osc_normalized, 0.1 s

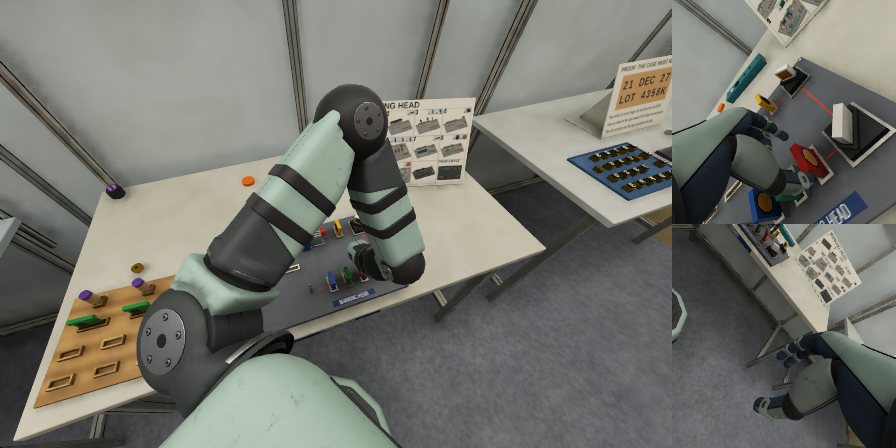R 322 -485 182, 0 0 -100, 57 82 0, 51, tips 12 8 104, 20 71 105, 5 71 105, -8 34 56. L 402 202 71, 0 -2 -100, -51 -86 2, 33, tips 13 -8 104, 13 -69 106, 5 -37 56, -8 -35 50. Base. Head 40 52. Camera 112 46 654, 47 40 -78, 64 -76 0

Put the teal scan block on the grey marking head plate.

[0.000, 0.000, 0.000, 0.000, 0.000, 0.000, -0.27, 0.000, 0.000, 0.000, 0.000, 0.000, 0.000, 0.000, 0.000, 0.000, 0.000, 0.000, 0.000, 0.034, 0.090, 0.020, 0.003, 0.001, -0.014, 0.15, 0.000, 0.000, 0.000, 0.000, 0.000, 0.000, 0.000, 0.002, 0.015, 0.000, 0.004, 0.007, 0.000, 0.000, 0.000, 0.000, 0.000]
